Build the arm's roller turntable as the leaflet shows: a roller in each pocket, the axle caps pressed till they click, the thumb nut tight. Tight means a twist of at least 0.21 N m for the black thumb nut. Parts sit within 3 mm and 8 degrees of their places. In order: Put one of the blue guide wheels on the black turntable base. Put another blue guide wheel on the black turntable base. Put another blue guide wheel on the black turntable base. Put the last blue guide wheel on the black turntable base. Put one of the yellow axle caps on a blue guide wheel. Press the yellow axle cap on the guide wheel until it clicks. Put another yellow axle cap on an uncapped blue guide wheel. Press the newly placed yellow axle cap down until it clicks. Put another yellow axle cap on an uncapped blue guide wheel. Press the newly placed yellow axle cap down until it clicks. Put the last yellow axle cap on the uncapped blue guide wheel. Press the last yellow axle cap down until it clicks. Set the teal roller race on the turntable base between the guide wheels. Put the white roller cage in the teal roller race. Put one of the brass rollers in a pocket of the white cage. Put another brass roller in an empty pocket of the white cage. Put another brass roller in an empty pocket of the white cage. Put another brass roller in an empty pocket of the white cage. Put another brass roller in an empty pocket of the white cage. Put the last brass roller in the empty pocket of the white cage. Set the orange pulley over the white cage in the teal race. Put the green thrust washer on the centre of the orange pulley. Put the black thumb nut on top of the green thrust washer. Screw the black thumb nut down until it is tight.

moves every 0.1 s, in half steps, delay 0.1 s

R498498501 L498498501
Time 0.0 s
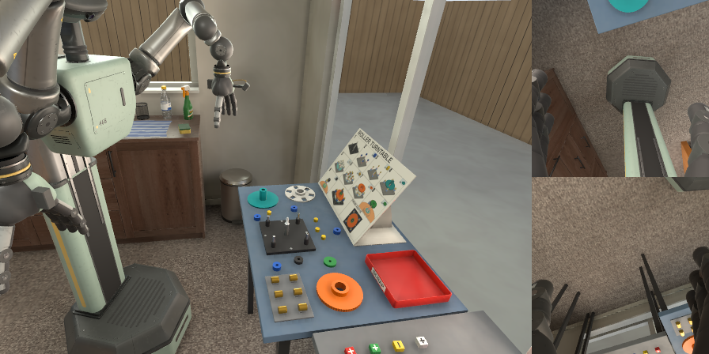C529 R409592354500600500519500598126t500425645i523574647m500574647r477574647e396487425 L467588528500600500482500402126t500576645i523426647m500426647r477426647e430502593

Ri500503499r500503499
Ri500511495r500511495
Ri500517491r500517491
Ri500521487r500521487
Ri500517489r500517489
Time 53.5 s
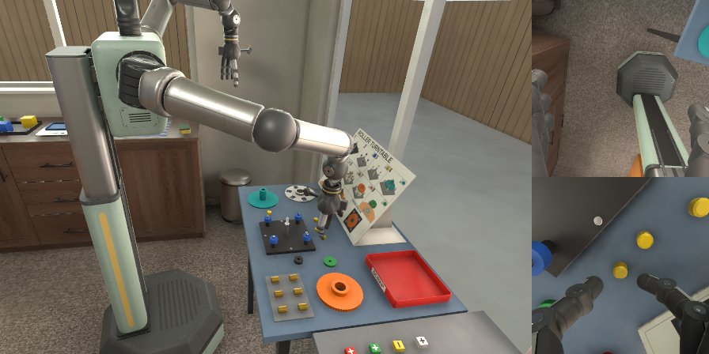C529 R558662462499600500550500586028t500476645i523601631m500521646r477600632e508559418 L467568595500600500534500406126t500576645i523426647m500426647r477426647e399488625

R498524501t500506498i500501499m500492498r500502498
R497522499t500501500i500502498m500499500r500503497
R499512498t500502499m500497499
Rt500500501i500504497m500503501r500503498
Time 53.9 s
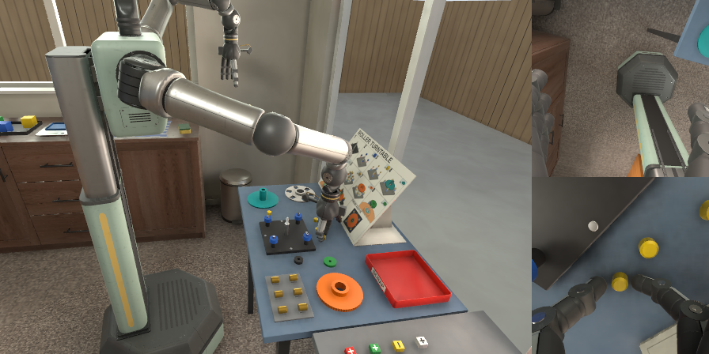C529 R558667462499600500550500586021t500478644i523600632m500517645r477598633e508561419 L467568595500600500534500406126t500576645i523426647m500426647r477426647e399488625

Rt500499501m500503501
Ri500502498r500504496
Rt500500501m500501501
Rt500503501m500497501
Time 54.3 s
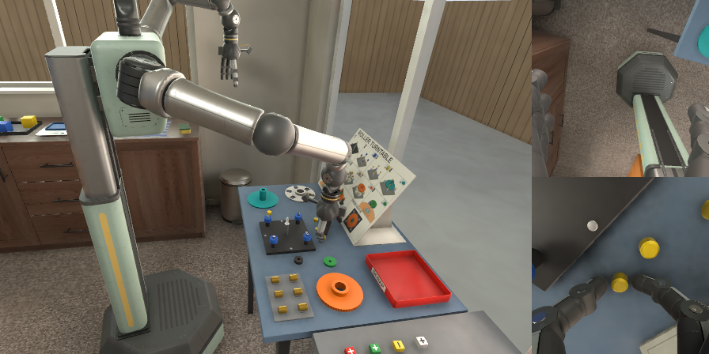C529 R558667462499600500550500586023t500478644i523602629m500519646r477601630e508561420 L467568595500600500534500406126t500576645i523426647m500426647r477426647e399488625

Rt500504501
R497502499t500505500m500496500
Rt500506500m500495500
Rt500506499m500495500
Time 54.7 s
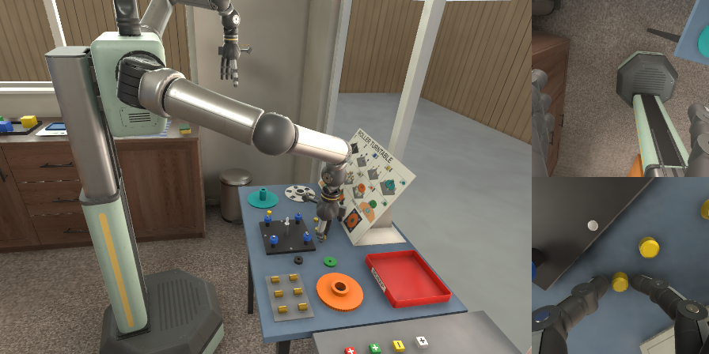C529 R558666462499600500550501586018t500480645i523602629m500516647r477602629e508561419 L467568595500600500534500406126t500576645i523426647m500426647r477426647e399488625

Rt500506499m500495500
Rt500504500m500499500
R498502501t500504498i500499501m500495498r500499501
R498498501t500507497i500494505m500491496r500496504
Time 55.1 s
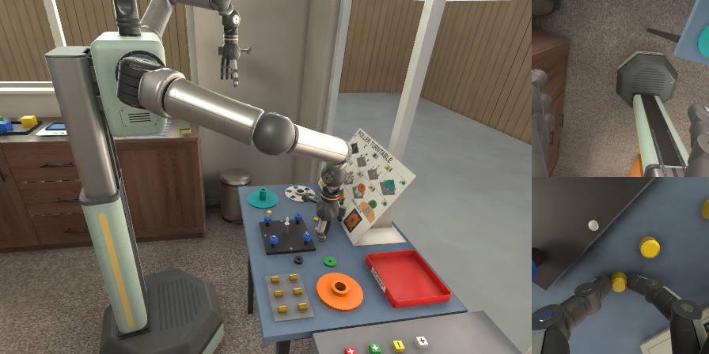C529 R558666462499600500550501586013t500483645i523602629m500513647r477603629e508561419 L467568595500600500534500406126t500576645i523426647m500426647r477426647e399488625

R498490501m500490496r500494505
R496470497t500507498i500494505m500490496r500494505
R491448495500498500500i500494505r500494505
R475436485500492500500t500506498i500494505r500494505
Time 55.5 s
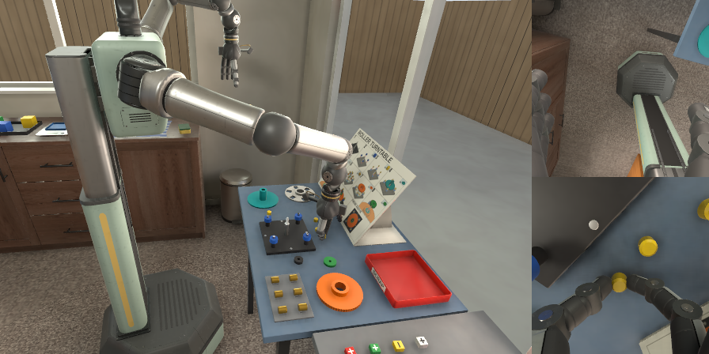C529 R558662461499600500550500587011t500484645i523596634m500513646r477597634e508558417 L467568595499600500534500406126t500576645i523426647m500426647r477426647e399488625

R457434474500488500500i500493505r500493505
R441446464500484500500
R437466461500482500500
R449490467500484500500i500497502r500495503e477486456
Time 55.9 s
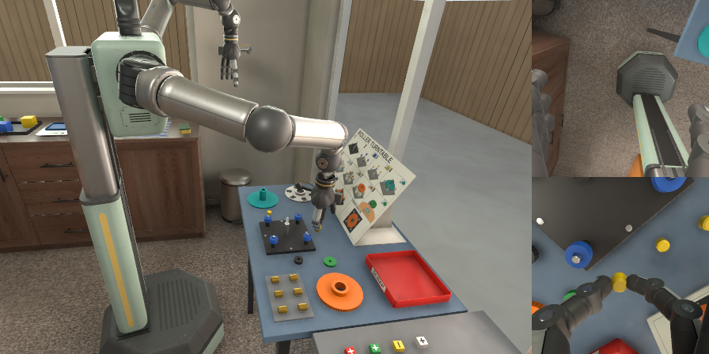C529 R548650455500600500541500591011t500484645i523589640m500513646r477590639e502553402 L467568595500600500534500406126t500576645i523426647m500426647r477426647e399488625

R465506479501488502500i500497502r500494503
R481506489
Rr500495502
Rr500495502
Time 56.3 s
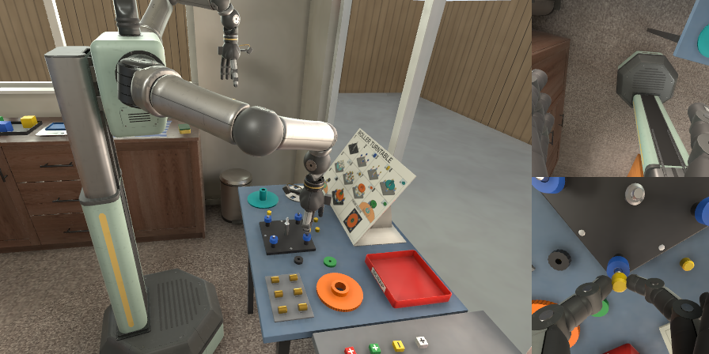C529 R542651451500600500534500594011t500484645i523586642m500513646r477584642e499552398 L467568595500600500534500406126t500576645i523426647m500426647r477426647e399488625

Rr500495502
hold
R497502499
R497506499
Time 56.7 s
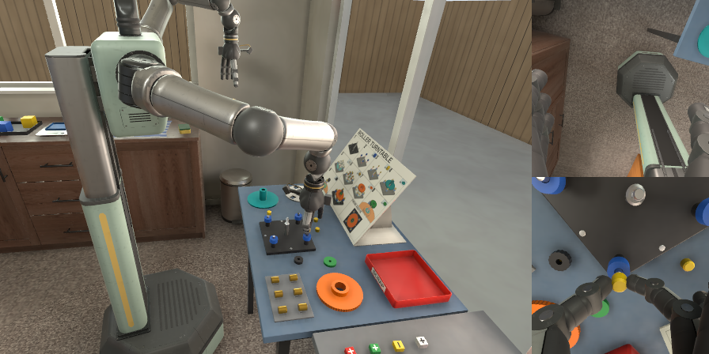C529 R542651451499600500535500594011t500484645i523586642m500513646r477579644e499552398 L467568595500600500534500406126t500576645i523426647m500426647r477426647e399488625

R497506499
R497506499
R497506499
R497506499
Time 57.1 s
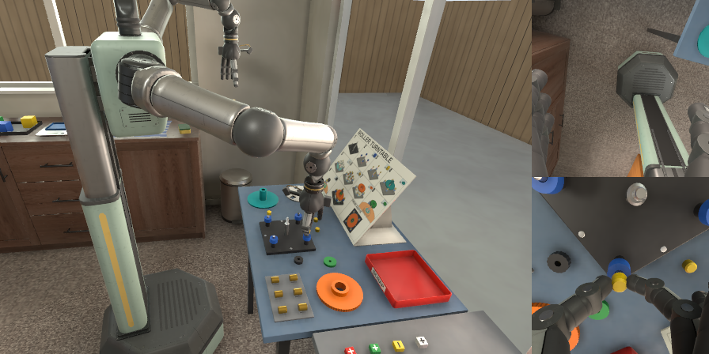C529 R542652451499600500535500594011t500484645i523586642m500513646r477578645e499553398 L467568595500600500534500406126t500576645i523426647m500426647r477426647e399488625

R498506501
R498506501
R498506501
R497504499
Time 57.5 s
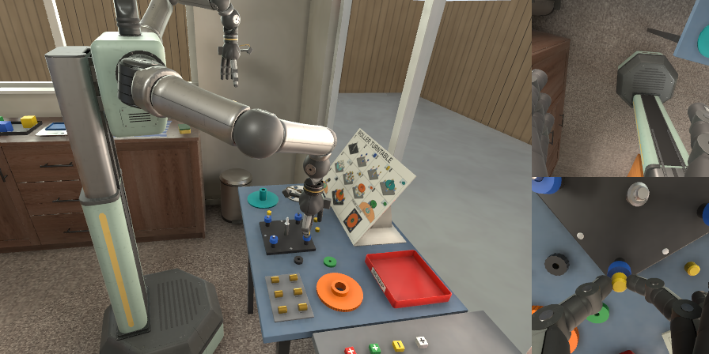C529 R542654451499600500535500594011t500484645i523586642m500513646r477578645e500553399 L467568595500600500534500406126t500576645i523426647m500426647r477426647e399488625

R497502499
hold
hold
Rt500503499m500495498
Rt500500501m500499500
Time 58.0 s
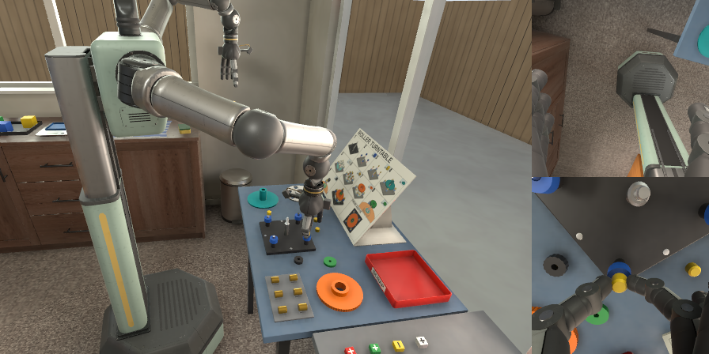C529 R542654451500600500535500594011t500484645i523586642m500513646r477578645e500554399 L467568595500600500534500406126t500576645i523426647m500426647r477426647e399488625

Rt500499500m500501500
hold
R497496499t500499500m500501500
R498490501t500499500m500501500
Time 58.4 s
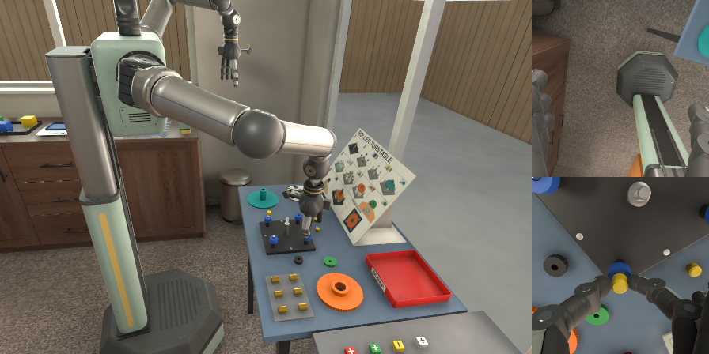C529 R542654451499600500535500594015t500482645i523586642m500514647r477578645e499554399 L467568595500600500534500406126t500576645i523426647m500426647r477426647e399488625

R498490501t500497500m500502500
hold
Rt500499500i500504497m500502500r500506497
Ri500509494m500502500r500513493
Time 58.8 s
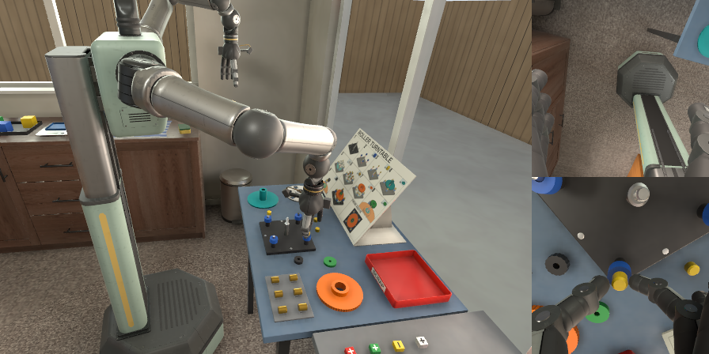C529 R542653451499600500535500594019t500480645i523586642m500516647r477579644e499553398 L467568595500600500534500406126t500576645i523426647m500426647r477426647e399488625

Rt500503500i500516487m500498500r500524485
Rt500506500m500495500
hold
Rt500506500m500495500
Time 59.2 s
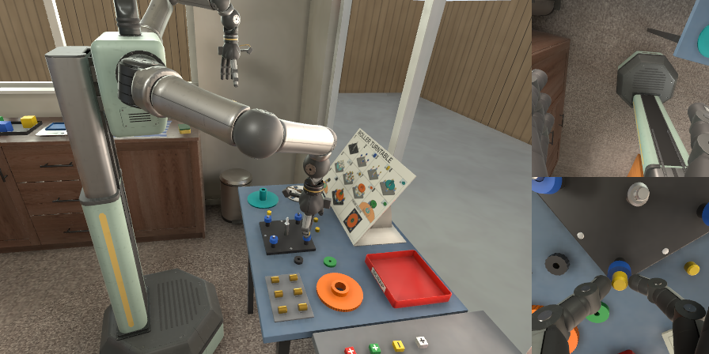C529 R542653451499600500535500594013t500483645i523598633m500514647r477601631e499553398 L467568595500600500534500406126t500576645i523426647m500426647r477426647e399488625

Rt500504498i500505496m500494497r500501499
Rt500511495i500502498m500483492r500498501
Rt500517491i500498501m500474486r500495504
R498502501t500519491i500494504m500473486r500493505
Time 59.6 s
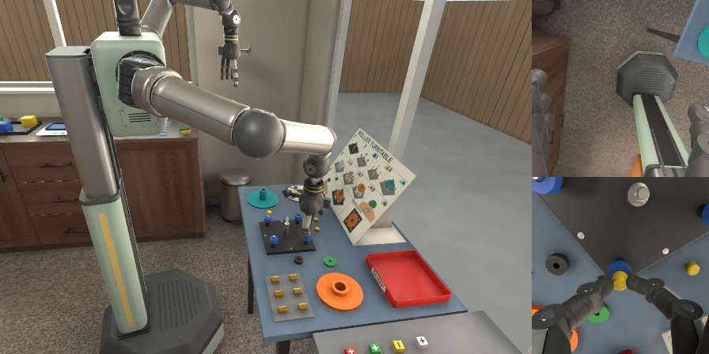C529 R542653451499600500535500594009t500485645i523597634m500512646r477597634e499553398 L467568595500600500534500406126t500576645i523426647m500426647r477426647e399488625

R498504501i500495504r500494504
R497506499i500497502r500497502
R497508499i500499501r500499500
Rr500501499
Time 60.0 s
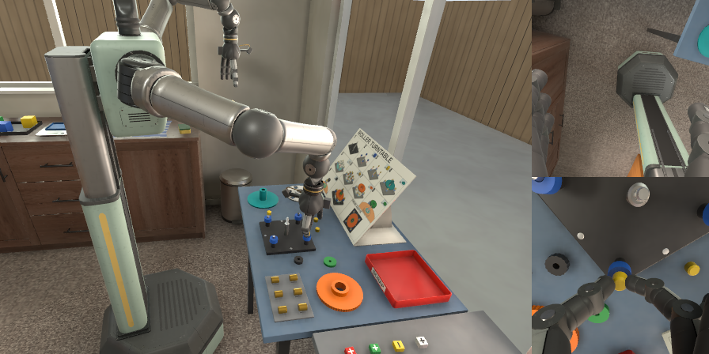C529 R541654451500600500535500594009t500486644i523590639m500512646r477587641e499553398 L467568595500600500534500406126t500576645i523426647m500426647r477426647e399488625

R498506501i500498501
hold
hold
R498508501i500497502
R498510501i500496502
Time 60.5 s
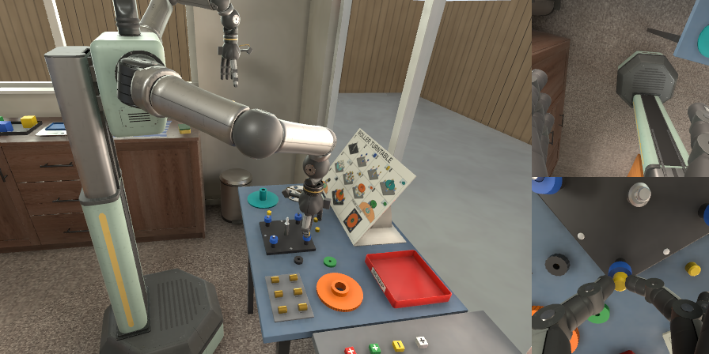C529 R541654451500600500535500594009t500486644i523588641m500512646r477584643e499553399 L467568595500600500534500406126t500576645i523426647m500426647r477426647e400488625

R498510501
hold
Ri500497501
Ri500496502
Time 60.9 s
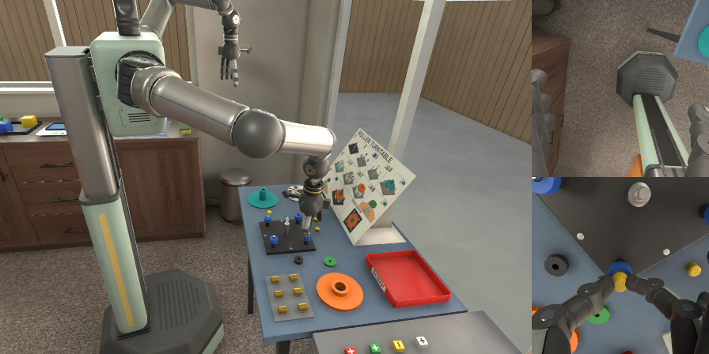C529 R542654451500600500535500594009t500485644i523582643m500512646r477584643e500554399 L467568595500600500534500406126t500576645i523426647m500426647r477426647e400488625

Rt500514494i500498501m500480491r500504498
R498502501t500505498i500501500m500493497r500501499
R498498501500498500500t500499500i500503499m500500501r500499500
R498498501i500502499m500501500r500499501
R498498501500500500500t500499500
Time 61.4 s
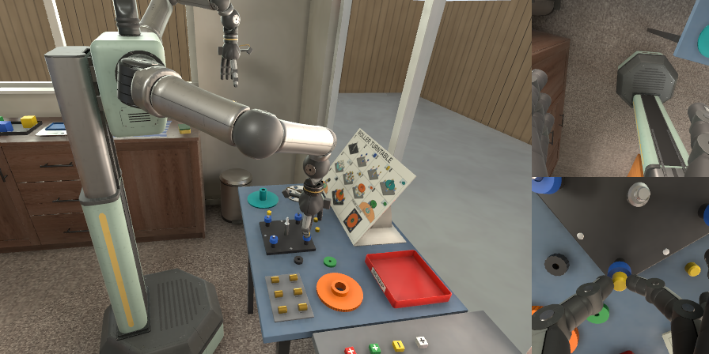C529 R542654451499600500534500594012t500484645i523583643m500513646r477584643e500553399 L467568595500600500534500406126t500576645i523426647m500426647r477426647e400488625

R497502499m500501500
R497504499t500497500i500504498m500503500r500502499
Rm500504500r500503498
Rt500497500i500503498
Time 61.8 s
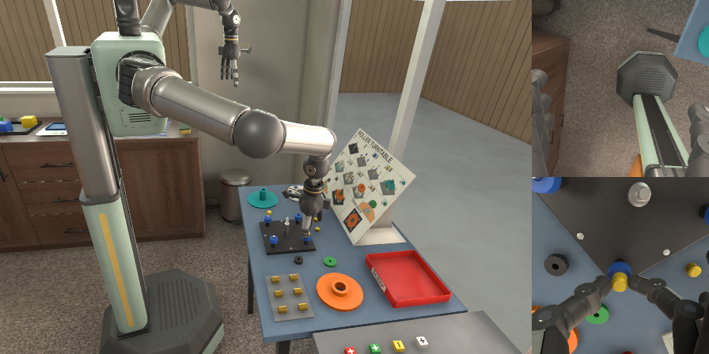C529 R542654451499600500534500594016t500482645i523585642m500515646r477586642e500554399 L467568595500600500534500406126t500576645i523426647m500426647r477426647e399488625

Rt500499500i500506496r500506496
Ri500509493r500509493
Rt500502500i500515489m500499500r500516487
Rt500505500m500496500
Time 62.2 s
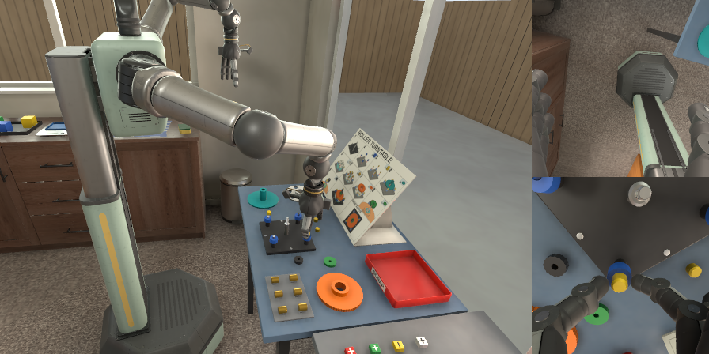C529 R542655451499600500534500594020t500480645i523593637m500518646r477590639e500554399 L467568595500600500534500406126t500576645i523426647m500426647r477426647e399488625

hold
Rt500505500m500496500
Rt500499500m500496500
Rt500502499m500497499
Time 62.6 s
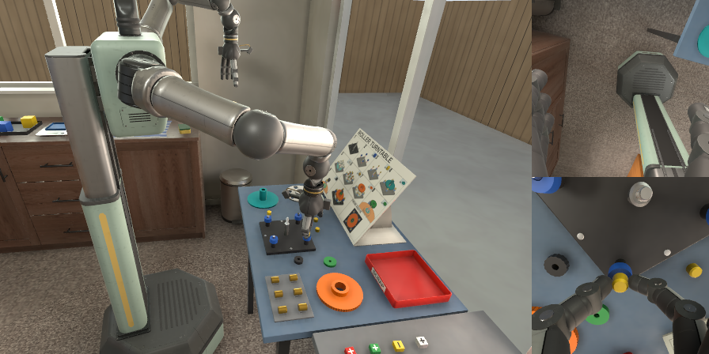C529 R542655451499600500534500594014t500483645i523602630m500514647r477598634e500554399 L467568595500600500534500406126t500576645i523426647m500426647r477426647e399488625

Rt500508497i500498502m500489496r500503498
R498498501t500513495i500495504m500483492r500499500
R498494501t500514494i500492506m500481491r500496503
Rt500514494i500493505m500481491r500494505
Ri500494505r500493505
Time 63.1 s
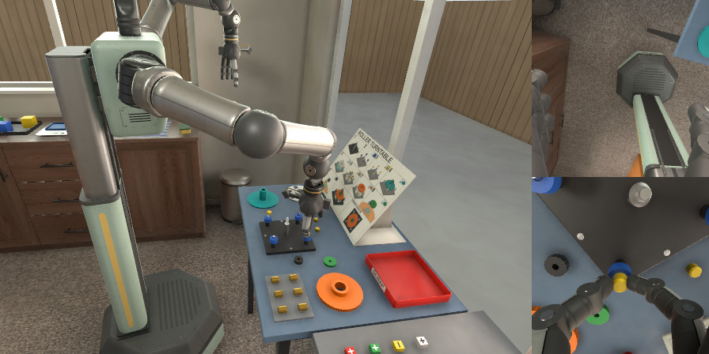C529 R542654451499600500534501594010t500485645i523595635m500513646r477595635e500554399 L467568595500600500534500406126t500576645i523426647m500426647r477426647e399488625

Ri500493504r500493505
Ri500493504r500494504
Rt500511496i500496502m500485494
R498498501t500504499i500503499m500495498r500501499
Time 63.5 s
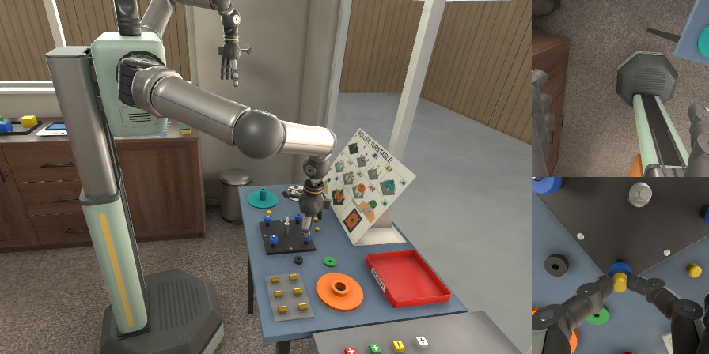C529 R542654451499600500534500594010t500485645i523588640m500513646r477588640e500554399 L467568595500600500534500406126t500576645i523426647m500426647r477426647e399488625

Rt500499500i500503499m500501500r500503498
Ri500504497
Rt500499500m500501500
R498500501r500501499
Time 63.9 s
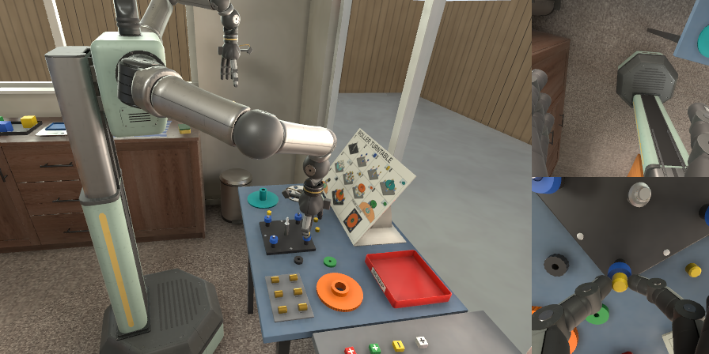C529 R542654451499600500534500594014t500483645i523592638m500515646r477591639e500554399 L467568595500600500534500406126t500576645i523426647m500426647r477426647e399488625

R498496501t500497500i500502499m500503500
R504474509t500493499i500504498m500506500r500504497
R512456521500496500500t500493499i500506496m500506500r500508494
R528464549500488500500t500495499i500506495m500505500r500509493
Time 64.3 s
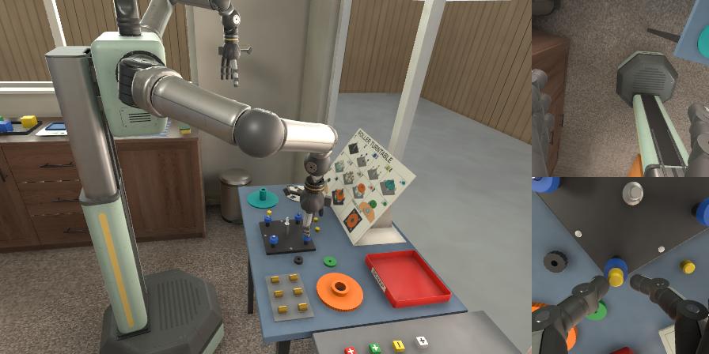C529 R543650453500600500533500594023t500478645i523597634m500519646r477594636e501552400 L467568595500600500534500406126t500576645i523426647m500426647r477426647e399488625

R542488573500482500500t500498500r500508494e544488578
R545514580500480500500i500504496e549490596
R543534570499482498500
R526546545499490498500r500501499
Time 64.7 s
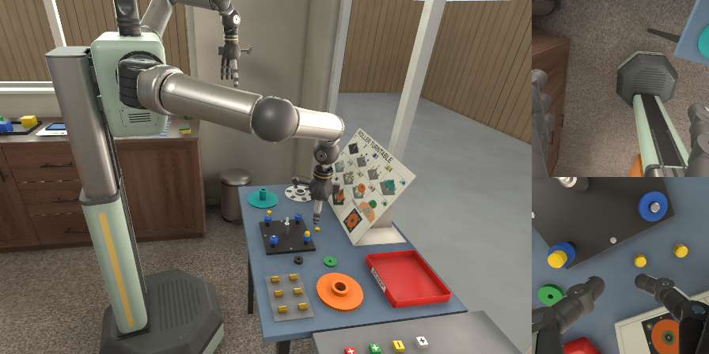C529 R553652469499600500519500598028t500476645i523598633m500522646r477602630e509551418 L467568595500600500534500406126t500576645i523426647m500426647r477426647e399488625

R509546518500496500500
R501528502
hold
hold
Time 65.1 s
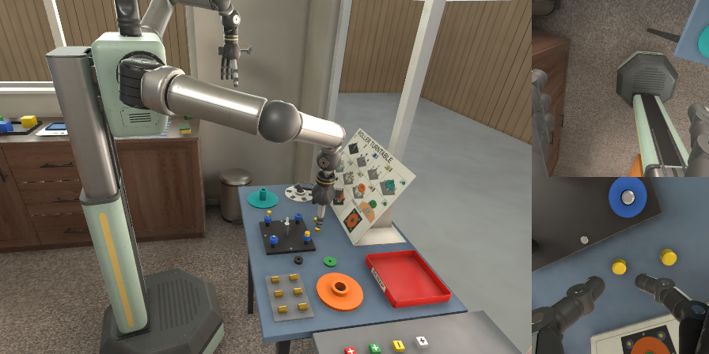C529 R555658472499600500518501598028t500476645i523598633m500522646r477602629e510555423 L467568595500600500534500406126t500576645i523426647m500426647r477426647e399488625

hold
R496516500
R496534500
R496538500
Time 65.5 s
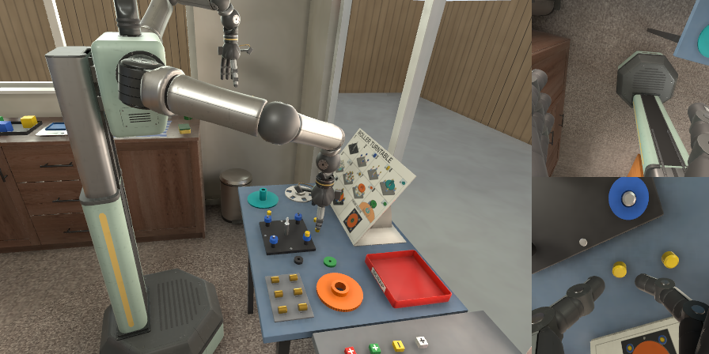C529 R554662472499600500518501598028t500476645i523598633m500522646r477602629e510557424 L467568595500600500534500406126t500576645i523426647m500426647r477426647e399488625

R496532500
R497518499
hold
R497502499i500505496
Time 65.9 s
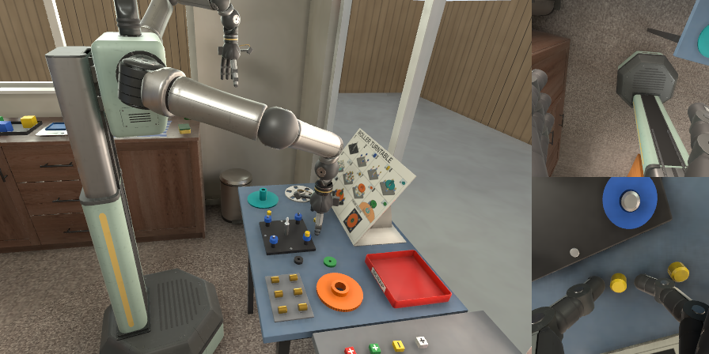C529 R554667472499600500518500598028t500476645i523598633m500521646r477602629e510559425 L467568595500600500534500406126t500576645i523426647m500426647r477426647e399488625

Rt500504499i500503497m500495499r500498502
Rt500505499i500499501m500492498r500494505
Rt500506499i500495504m500491498
Rt500506499i500494505r500494505
Rt500506499i500494504m500496499r500494505
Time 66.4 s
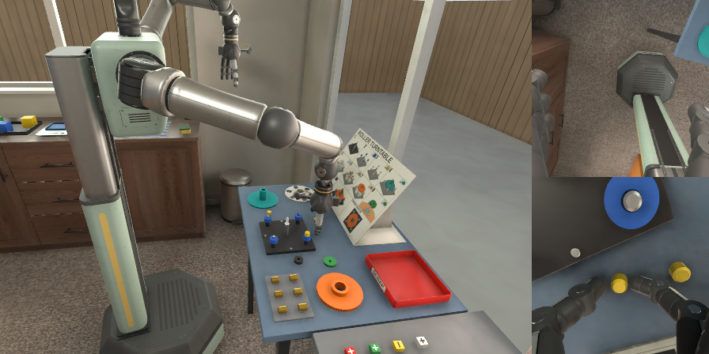C529 R554667472499600499518501598017t500479644i523596635m500514644r477597634e510560425 L467568595500600500534500406126t500576645i523426647m500426647r477426647e399488625

Rt500505499i500495503m500496499r500494505
Rt500505499i500497502r500493505
Rm500496499
R497498499500500500500i500502499
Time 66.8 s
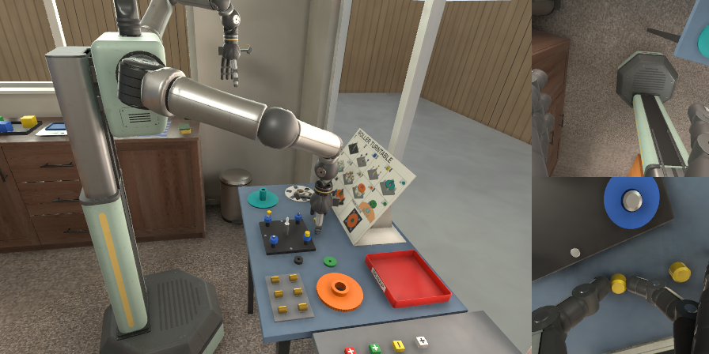C529 R554667472499600499518501598013t500482644i523587642m500512644r477590639e510560425 L467568595500600500534500406126t500576645i523426647m500426647r477426647e399488625

Rr500498501
Rm500495499r500498501
Rr500498501
Rr500497502
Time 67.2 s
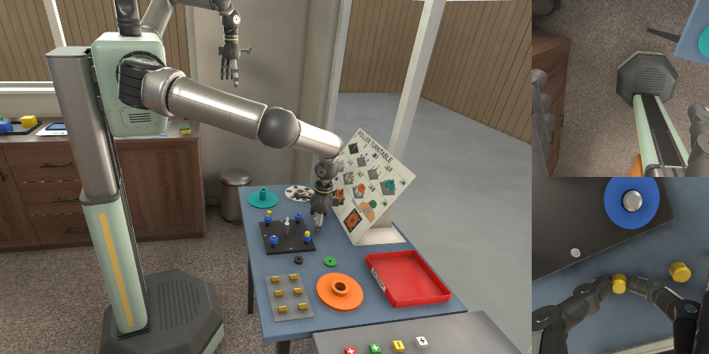C529 R554667472499600499518501598012t500483644i523588641m500512645r477587641e510560425 L467568595500600500534500406126t500576645i523426647m500426647r477426647e399488625

Rr500497502
R499482498t500502500m500498499r500499500
R499460498t500499500m500501500r500502499
R500456500502500499500
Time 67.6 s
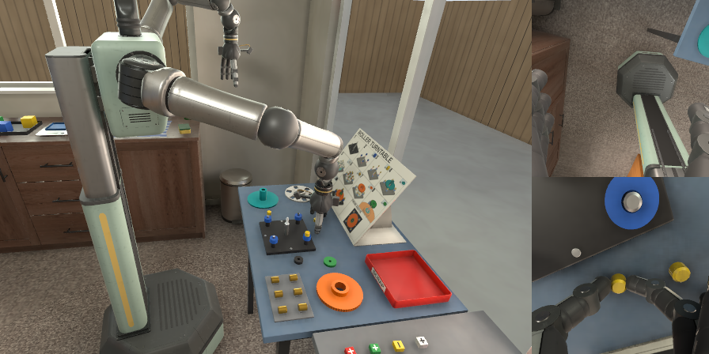C529 R554664472499600499518501598013t500482644i523589640m500513645r477585642e510558424 L467568595500600500534500406126t500576645i523426647m500426647r477426647e399488625

R499470498m500501500r500502499
R497484499t500499500m500501500
Rt500498500m500502500
Rt500497500m500502500
